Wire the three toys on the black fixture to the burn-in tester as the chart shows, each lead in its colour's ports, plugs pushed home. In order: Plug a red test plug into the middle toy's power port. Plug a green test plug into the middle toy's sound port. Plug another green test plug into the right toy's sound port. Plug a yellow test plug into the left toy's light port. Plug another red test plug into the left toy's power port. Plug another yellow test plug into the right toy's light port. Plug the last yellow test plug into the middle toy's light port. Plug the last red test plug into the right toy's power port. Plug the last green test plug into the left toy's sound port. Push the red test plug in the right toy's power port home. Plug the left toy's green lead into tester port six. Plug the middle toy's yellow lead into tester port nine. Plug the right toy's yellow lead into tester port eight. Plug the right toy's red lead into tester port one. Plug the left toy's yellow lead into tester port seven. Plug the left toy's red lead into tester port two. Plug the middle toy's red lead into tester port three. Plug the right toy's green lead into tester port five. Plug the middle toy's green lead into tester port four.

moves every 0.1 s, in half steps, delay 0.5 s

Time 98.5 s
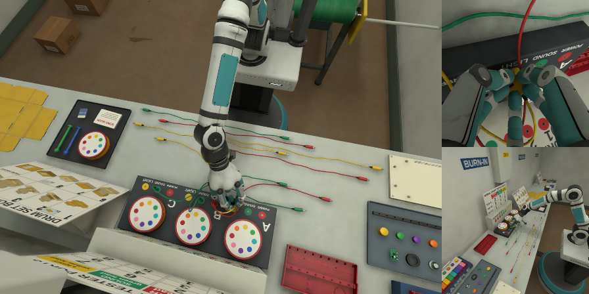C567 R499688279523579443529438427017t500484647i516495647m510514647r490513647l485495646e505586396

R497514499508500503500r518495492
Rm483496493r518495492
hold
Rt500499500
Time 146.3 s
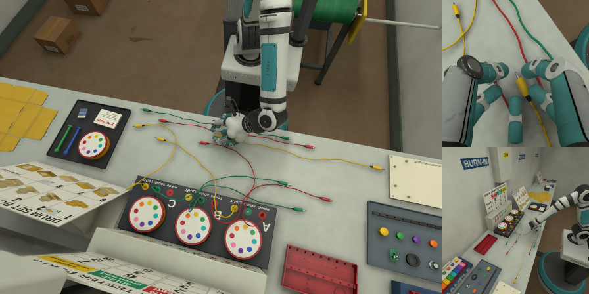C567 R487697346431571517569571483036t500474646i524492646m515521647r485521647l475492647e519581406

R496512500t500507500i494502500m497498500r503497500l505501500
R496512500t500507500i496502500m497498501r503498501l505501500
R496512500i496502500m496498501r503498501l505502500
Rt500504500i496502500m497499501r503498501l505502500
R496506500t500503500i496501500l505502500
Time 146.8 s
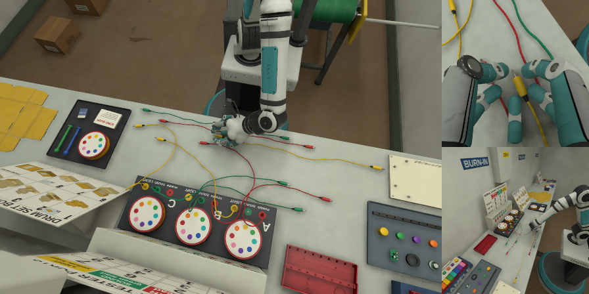C567 R488699346431571516569570484034t500474646i524492646m515519646r485519646l475492647e520582404

R496498500t500503498i496501498m496499498r503499498l505501497
R496486500t500506497i491503496m492494496r507494496l509503495
R496474500t500509495i487504493m489490492r510489492l512504492
R497468499l510503495
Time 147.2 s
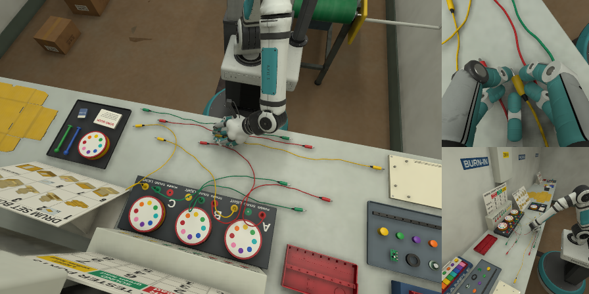C567 R488700346431571516569570484021t500481646i520494646m513513646r488514646l480493647e520582404

R497476497t500505498
R497488497i494502496
R497496497
Rt500495503i506499504m499505502r502504502l493498504
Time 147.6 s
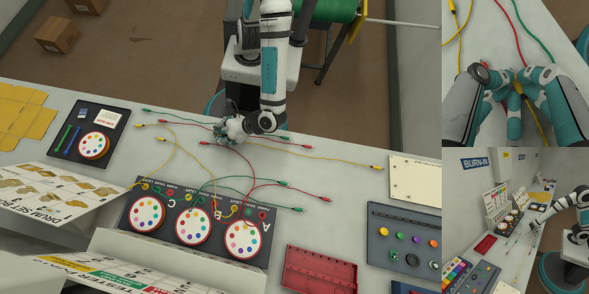C567 R487698346431571516569571484016t500485645i515495645m511511646r488512646l487496645e520581405

Rm499506503
Ri505499503m499506503r503505502
Rm498504501r504503500
Rm497502500
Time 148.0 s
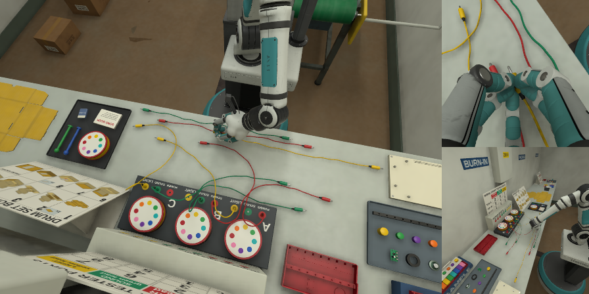C567 R487692346431571516569571484010t500489644i510496643m510508644r488509645l492497642e519580409

R499504498m496501499r504501499
Rr504500499
Rm495499498r505499498
Rr505498498
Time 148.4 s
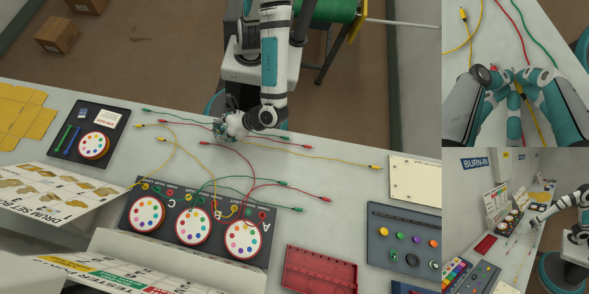C567 R487692346431571516569571484018t500484646i515495646m512514648r488513648l486495646e519580409

hold
Rm494498498r505497497
R497490497497504499500r506497497
R497470497491508495500m494498497r506497497
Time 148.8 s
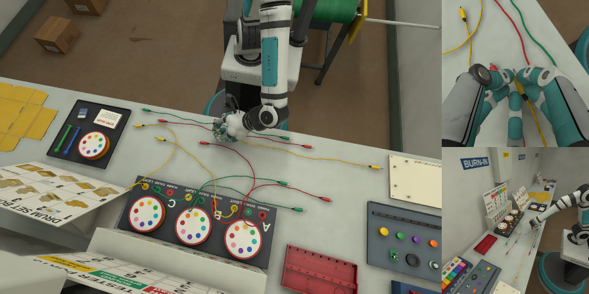C567 R487692346431571516569571484021t500484647i515495647m512516648r489516648l485495646e519580409

R493454499484516492500m494498497
R484448498475524486500r507497497
R480454498470528484500m493498498
R475470497467530483500m493498498
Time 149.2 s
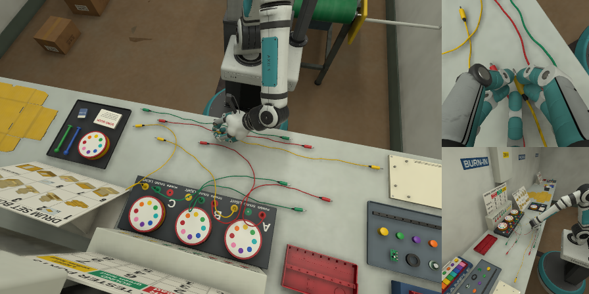C567 R487692346431571516569571484020t500484647i515495647m511515648r489515648l485495646e519580409

R473482498467530483500r507497497
R471488499467530483500r508497497
R471492499466530481500m492498497
R472494501466530481500
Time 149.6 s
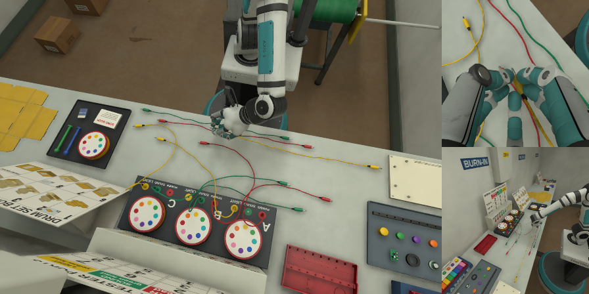C567 R487684346436575515570565471018t500484647i515495647m511514647r489514647l485495646e517577419

R471496499467530483500r508498497
R470496495467530483500r509498497
R469498489467530483500m491499497
R470498480467530483500
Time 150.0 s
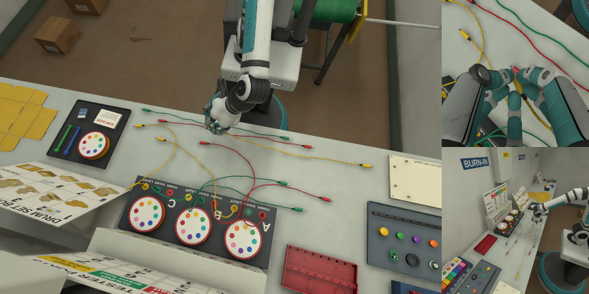C567 R482677346451587507566542438017t500484647i515495647m511513647r489513647l485495646e516576429

R473500470467530483500
R473500461467528483500
R474502452469528482500r510499496
R478502440469528482500m490499496
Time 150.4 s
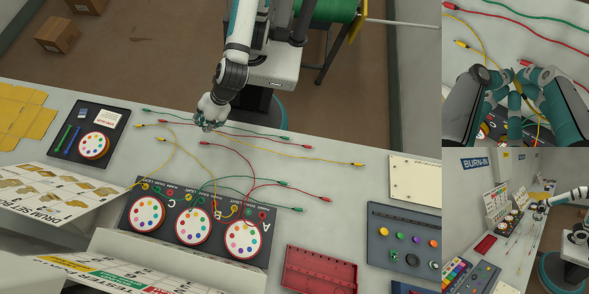C567 R476676345463593493553515416017t500484647i515495647m511513647r489513647l485495646e517576437

R481504426470526484500
R481502417471526486500
R483504410472524485500
R485504405473522487500
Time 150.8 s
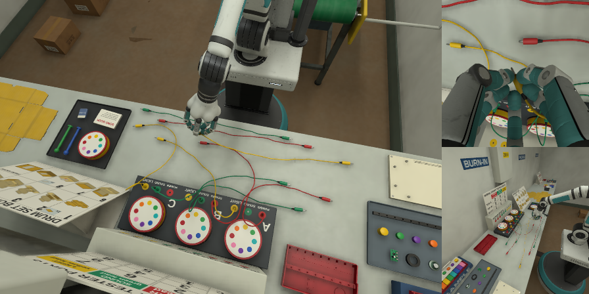C567 R471675339472593477533487406017t500484647i515495647m511513647r489513647l485495646e517576437

R486508402474522489500m489500496r511499496
R487514404476522488500
R485520411478520487500
R484526424481516490500
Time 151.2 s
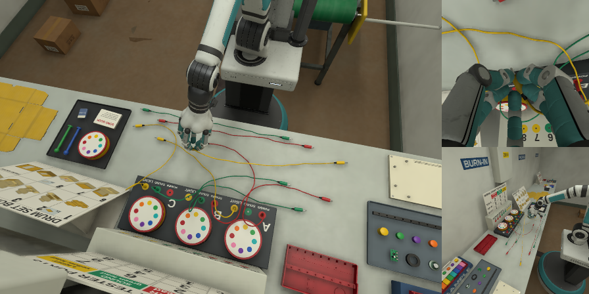C567 R467675323477589462509463408017t500484647i515495647m511513647r490513647l485495646e514576429

R484530444485510495500
R486532465490506497500m488499497
R491524482495504498500
R493512494r511498496
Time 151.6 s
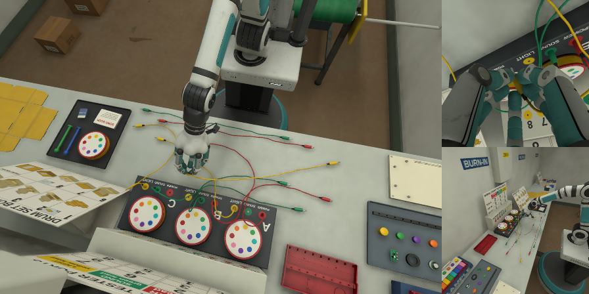C567 R465676304477584451492448415017t500484647i515495647m511513646r490513647l485495646e508579415

Rm488499496r512498496
R492504501
Rm488499496
hold
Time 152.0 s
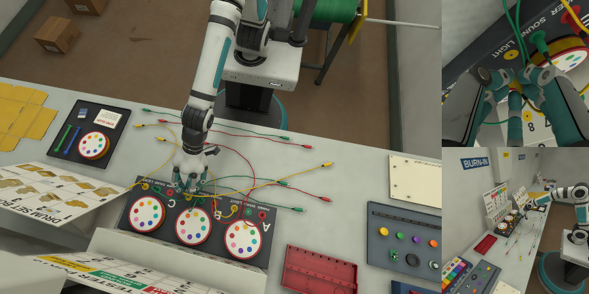C567 R462681289476578443479438424017t500484647i515495647m511513646r490513647l485495646e504582405

Rm487499495
R494512500500500496500
R496520502500500494500r513498495
R494520502
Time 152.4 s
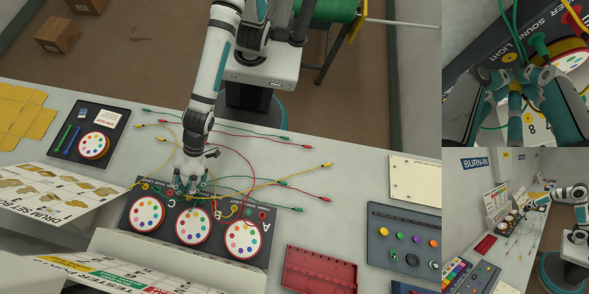C567 R462682288476578442478437425017t500484647i515495647m510513647r490513647l485495646e504583404

R493516503
R492514501
R491514499m487499495
R492512501
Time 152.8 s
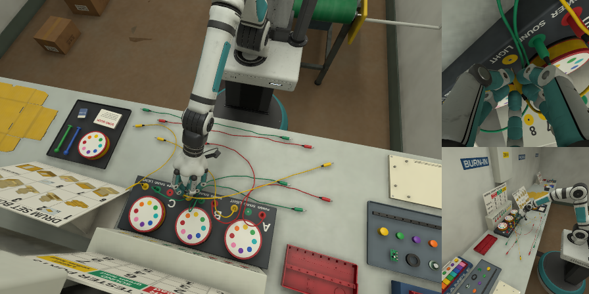C567 R462684288477578442477438425017t500484647i515495647m510513647r489513647l485495646e504583404

R493514503r514497494
hold
Rm486498494
Rm486497494
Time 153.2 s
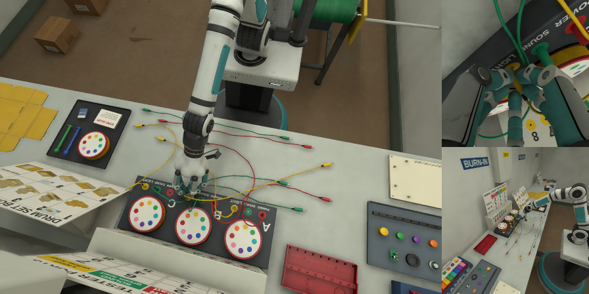C567 R463686288477578442476438426017t500484647i515495647m510513647r490514647l485495646e503583403

Rr514497494
hold
R491508504
Rm485497494
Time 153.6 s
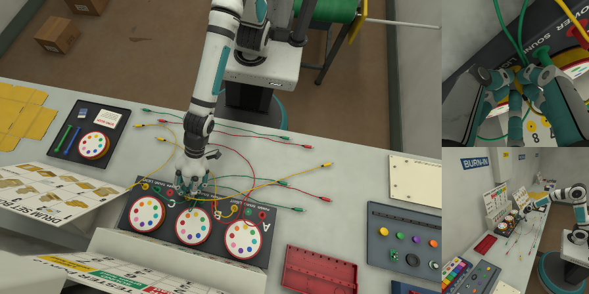C567 R463687289477578441476437426018t500484647i515495647m510514647r490514647l485495646e503584402

R493510505506500498500r514496494
R495512504509498496500m485496494
R496512500514498492500
R495510498520500490500
R493510499520500492500r515496493
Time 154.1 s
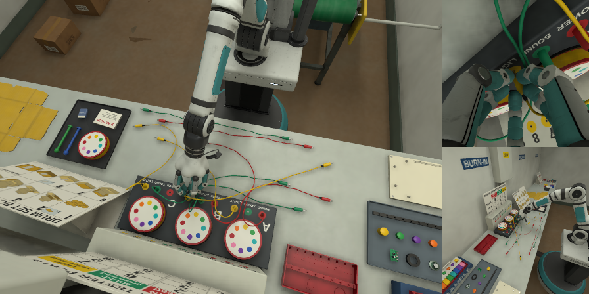C567 R463687289477578441476437426018t500484647i515495647m510514647r490514647l485495646e503584402

R496512500519500492500
R496512500513500495500m484495493
Rr515495493
hold
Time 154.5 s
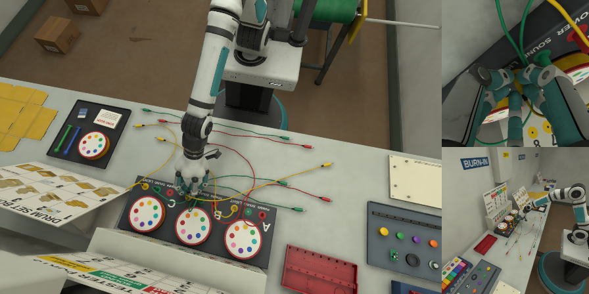C567 R463688289480581445475442422018t500484647i515495647m510514647r490514647l485495646e503584401

Rr516495493
R496512500504500498500t500498500i502499500m485496493r515496493l498499500
R496508500506500498500t500495500i505498500m487499493r513500493l495498500
R494504496509502496500t500492500i508497500m490503494r510503494l492497500
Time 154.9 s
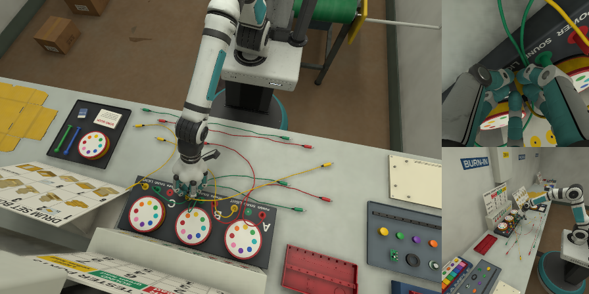C567 R463688289484588455473452417018t500484647i515495647m510514647r490514647l485495646e502586398

R493504492513502495500t500492500i508497500m491505494r508505494l492497500
R493500488515504494500m492506495r508506495
R491498484517506493500m492506497r507506497
R488494481517506493500m493507498r506507498
R487492477514504492500i501500500m493508500r506508500
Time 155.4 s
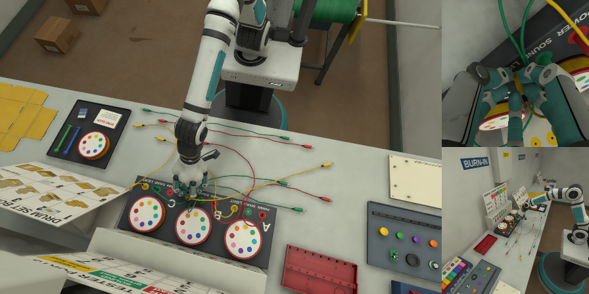C567 R463688289484589457472454416021t500481647i518494646m511515646r489515646l482494646e501586398

R488494477509504494500m494510501r505509502
R492500486506502498500m496508502r500505503
Rm500505503r497501504
Rm502504503r496499503
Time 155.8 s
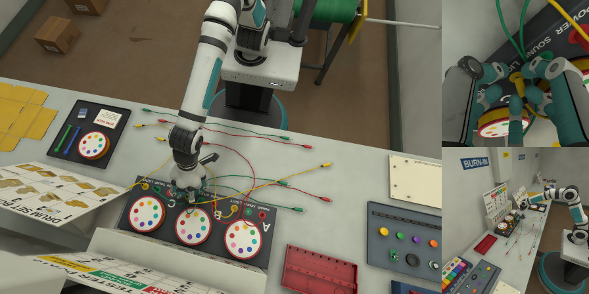C567 R463688288488594468468466412027t500474647i524492646m512515642r489516642l476492646e500589393

Rm504502503r493496502
Rm505500502
Rm505499501
R496504495m505499501
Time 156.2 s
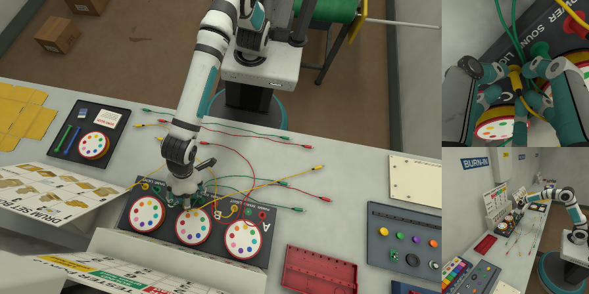C567 R461687285490596474465472411035t500474647i525492646m507524644r492525644l475492646e498592389

Rm505499501
Rm504499501
Rm503499500
Rm502499500
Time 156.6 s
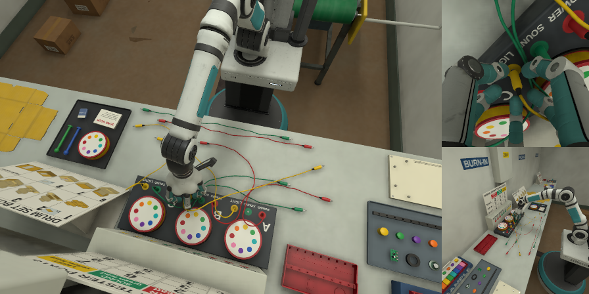C567 R461687285490596474465472411036t500474647i525492646m511525647r485521647l475492646e498592389

hold
Rt500503500i498501500m498497500r502497500l502501500
Rt500505500i496502500m496496500r503496500l504502500
Rt500505500m496496500r504496500
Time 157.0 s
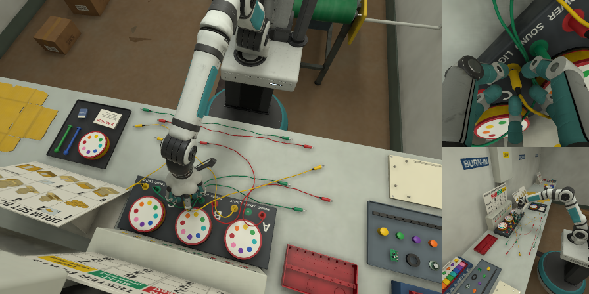C567 R461687285490596474465472411037t500474647i525492646m515522647r484521647l475492646e498592388

Rt500505500i496501500m496495499r504495499l504501500
Rt500505500i495501500m496495499r504495499l504501500
Rt500505500m497495500r503495500l504501500
Rt500505500i495502500m497496500r503496500l504501500
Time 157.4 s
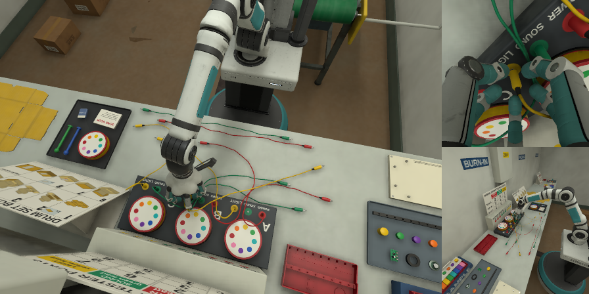C567 R461687285490596474465472411034t500475647i524492646m516520647r485520647l476492646e498592388

Rt500505500i495502500m497496500r503496500l504501500
Rt500505500i495502500m497496500r503496500l504502500
Ri495502500m497496500r503496500l505502500
Rt500500499i495502500m499499500r503496500l505502500
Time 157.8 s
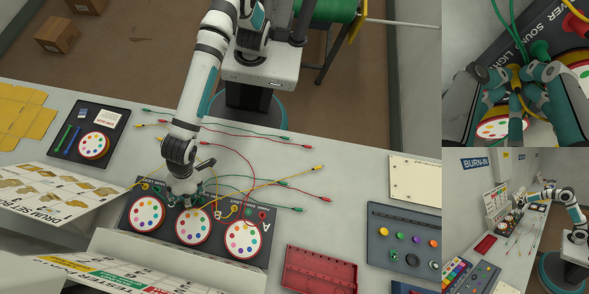C567 R461687285490596474465472411022t500481647i520493647m511516647r489515646l480493646e498592388

Ri499500499r500499499l505501500
R497506497l505502500
R497512499i500500499l506502500
R497516499t500509495i486505492m491488492r509488492l513504492
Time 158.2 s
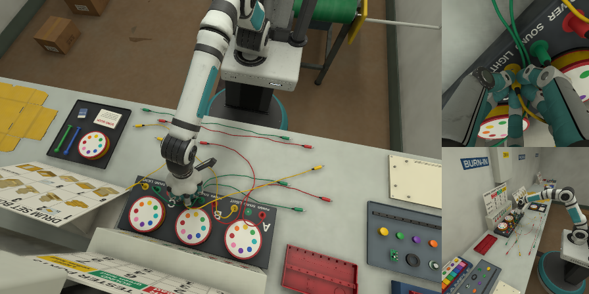C567 R461687285490596474465472411011t500487647i514495647m508511647r493510647l485495647e498592388

R498520501t500519489i473509482m483477481r517477481l525508480
R499522503t500526481i463512468m477468467r523468467l535511465
R499524503502500499500t500527480i462512466m477468464r524468465l536511464
R498524501
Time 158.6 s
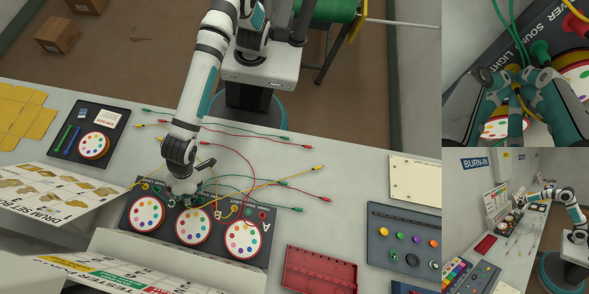C567 R461687285490596474465472411011t500486647i514496647m508511648r493510647l489496648e498592388

Rt500525481
hold
hold
R498516501
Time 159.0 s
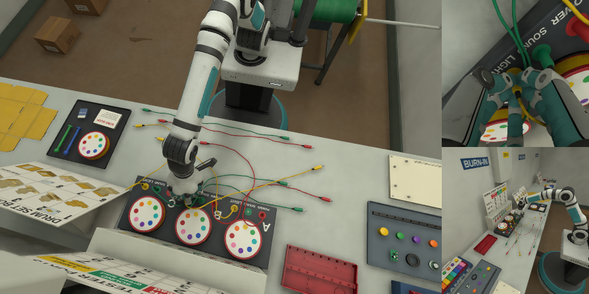C567 R462689285490596473465471411005t500489645i511497646m507509647r494508646l491498646e498592388

R498518501
R498520501
R498522501
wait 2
R499522503
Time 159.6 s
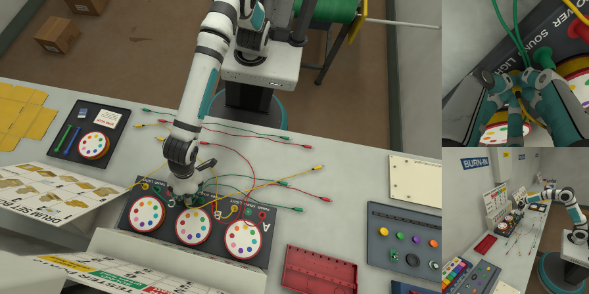C567 R462690285490596473465471411005t500490645i511497646m507510646r494508646l491498646e498593388

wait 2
R497508499502500499500t500523482i465510469m478469467r522470467l534509468
R497510499t500511491i479506483m487481482r513482482l520504483
R496508500502500499500t500494499i501499497m501501496r499502496l497498496
R496506502t500485502i513495501m509511500r491513501l485494501
R498502501t500484503i515494502m510513501r490514502l483493502
R497496499i514495503m510513502r491514503
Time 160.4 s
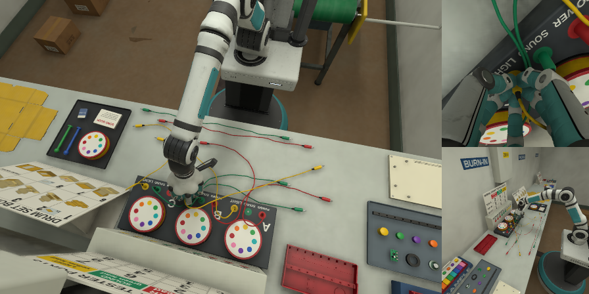C567 R462690285490596473465471411005t500490644i511498645m506510646r494508646l491499646e498593388

R497490497t500496501i506498501m507509502r496506501l494498501
R497486499i501500500m504506501r500501500l499500500
R500484504t500501500
R502486510m501502501
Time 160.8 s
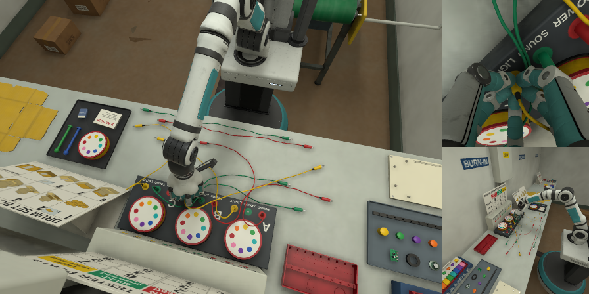C567 R462690285490596474465472411013t500484644i514496644m508512644r492511644l487497644e498593388

R504492516i499500500m500501501l501500500
R506498521m499500501
R508498525m498497500
R509498529m497496499
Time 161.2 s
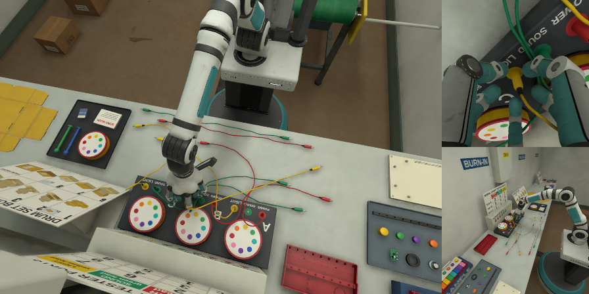C567 R462688286490596474465472411040t500473647i526492647m518524646r484523647l474492647e498592389

R510494530
R511490532501502497500
R518482534504506494500
R532474537507512491500m499499500
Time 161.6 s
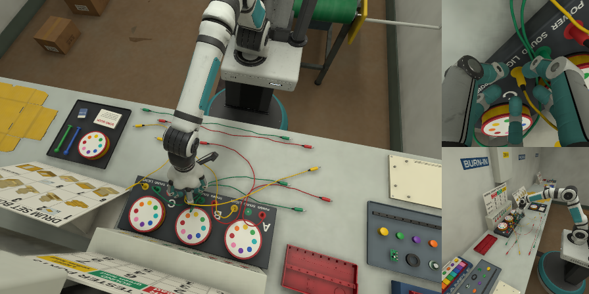C567 R463685290490596474465472411040t500474647i525492646m519526648r485522646l475492647e499589393

R555476534509518485500
R575482530511524480500
R583484523514528477500
R584486520514530475500
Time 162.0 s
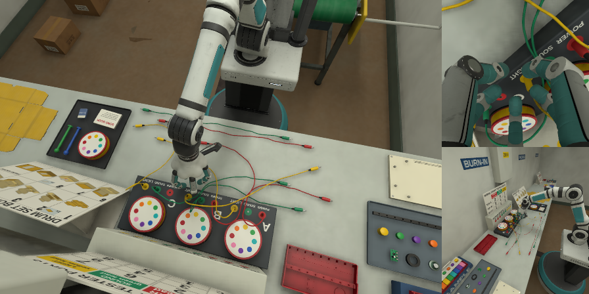C567 R466683297490596474464472411037t500474647i525492646m516522647r485522646l475492647e502585399

R584490522514530475500
R588492525514528475500
R588494525514528475500
R587496523514530475500
